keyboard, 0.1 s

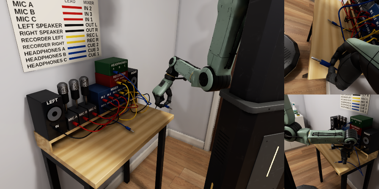R 140 488 973, 18 98 7, -89 19 -41, 0, tips 22 44 129, 26 64 131, 8 54 76, -14 51 68. Base. Camera 539, 1 39 92, 100 -2 0

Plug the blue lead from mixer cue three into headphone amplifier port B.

> a3 r9 s3 e8 l1
